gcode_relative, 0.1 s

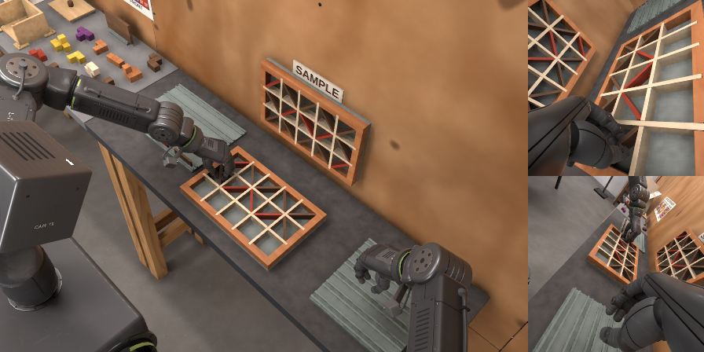R 500 -253 130, 0 0 -100, 17 99 0, 14, tips 13 26 104, 20 53 105, 5 53 105, -9 33 55, -17 33 50. L 527 202 23, 6 -3 -100, -72 70 -6, 1, tips 12 -33 105, 20 -47 105, 5 -47 105, -8 -36 47, -18 -35 43. Base. Camera 41 -435 995, 45 45 -78, 71 -70 0

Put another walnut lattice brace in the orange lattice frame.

T1 G91 G1 X0.0 Y0.0 Z0.0 A0.0 B0.0 C0.0 S14.2
T2 G91 G1 X0.0 Y0.0 Z0.0 A0.0 B0.0 C0.0 S0.0
T2 M100 (thumb) -0.1 14.9 5.0
T2 M100 (index) 1.6 -9.1 3.1
T2 M100 (middle) 0.6 -7.6 3.1
